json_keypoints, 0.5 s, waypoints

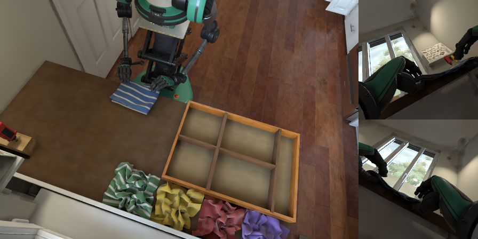R 400 -84 743, 89 41 -21, 19 9 98, 19, tips 15 26 125, 21 62 126, 4 59 126, -12 62 122, -28 62 109. L 411 71 753, 86 -46 -25, -21 12 -97, 17, tips 16 -32 124, 21 -64 125, 4 -63 125, -12 -63 122, -28 -90 109. Base. Camera 1082 364 1764, -47 -8 -88, -30 95 7
{"right": {"points": [293.4, -132.9, 768.5, 396.4, -86.0, 724.0, 403.8, -82.3, 762.5], "thumb": [15.2, 26.4, 124.5], "index": [20.8, 62.1, 125.7], "middle": [3.9, 59.5, 125.8], "ring": [-12.2, 62.3, 122.1], "little": [-28.1, 62.3, 109.3]}, "left": {"points": [308.5, 125.6, 782.6, 407.2, 73.1, 735.4, 415.1, 68.6, 771.0], "thumb": [16.1, -31.6, 123.6], "index": [20.6, -63.9, 125.2], "middle": [4.5, -62.7, 125.4], "ring": [-12.2, -63.4, 121.6], "little": [-27.9, -90.3, 108.9]}, "base": [0.0, 0.0, 0.000]}

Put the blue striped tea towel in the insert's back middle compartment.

{"right": {"points": [293.5, -133.1, 767.9, 398.4, -85.3, 733.3, 402.1, -83.4, 752.8], "thumb": [15.3, 37.0, 124.6], "index": [20.9, 50.0, 125.4], "middle": [3.8, 47.8, 125.5], "ring": [-12.2, 51.0, 121.5], "little": [-27.7, 51.1, 109.4]}, "left": {"points": [310.1, 125.2, 781.6, 410.2, 71.9, 740.7, 415.2, 69.0, 763.6], "thumb": [14.9, -36.2, 124.2], "index": [20.5, -54.7, 125.3], "middle": [4.5, -52.9, 125.5], "ring": [-12.2, -53.6, 121.7], "little": [-27.8, -90.5, 109.0]}, "base": [-0.1, 0.0, 0.000]}
